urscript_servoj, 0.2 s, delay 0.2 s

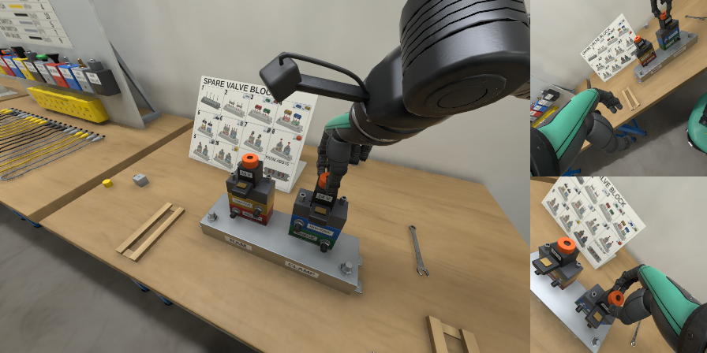R joints 122 57 -81 138 80 -103 90, 408 -148 223, 0 -2 -100, 97 -24 0, 25, tips 15 27 124, 24 66 125, 6 68 126, -10 42 56, -22 42 51. L joints 99 124 -40 134 134 -84 -8, 269 329 303, -1 0 -100, -86 50 1, 55, tips 15 -12 124, 24 -81 125, 6 -82 126, -9 -40 66, -22 -39 59. Torso joints 175. Base. Camera 185 -10 427, 75 -10 -65, -11 -99 2
servoj([2.1380, 0.9992, -1.4067, 2.4016, 1.3883, -1.7906, 1.5693]) # right
rq_move(189) # right
set_thumb([0.015, 0.027, 0.124]) # right
set_index([0.024, 0.066, 0.125]) # right
set_middle([0.006, 0.068, 0.126]) # right
set_ring([-0.010, 0.042, 0.056]) # right
set_little([-0.022, 0.042, 0.051]) # right
servoj([1.7239, 2.1688, -0.6950, 2.3393, 2.3338, -1.4666, -0.1332]) # left
rq_move(110) # left
set_thumb([0.015, -0.012, 0.124]) # left
set_index([0.024, -0.081, 0.125]) # left
set_middle([0.006, -0.082, 0.126]) # left
set_ring([-0.009, -0.040, 0.066]) # left
set_little([-0.022, -0.039, 0.059]) # left
set_torso([0.175])
set_base([0.000, 0.000, 0.0000])

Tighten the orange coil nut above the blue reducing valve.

servoj([2.0279, 1.2658, -1.3253, 2.3959, 1.5720, -1.3392, 0.6880]) # right
rq_move(169) # right
set_thumb([0.015, 0.022, 0.124]) # right
set_index([0.024, 0.071, 0.125]) # right
set_middle([0.006, 0.074, 0.126]) # right
set_ring([-0.010, 0.041, 0.057]) # right
set_little([-0.021, 0.042, 0.051]) # right
servoj([1.7245, 2.1729, -0.7057, 2.3433, 2.3304, -1.4612, -0.1378]) # left
set_thumb([0.015, -0.011, 0.124]) # left
set_middle([0.006, -0.082, 0.125]) # left
set_ring([-0.009, -0.040, 0.065]) # left
set_torso([0.177])
set_base([0.000, 0.000, -0.0004])
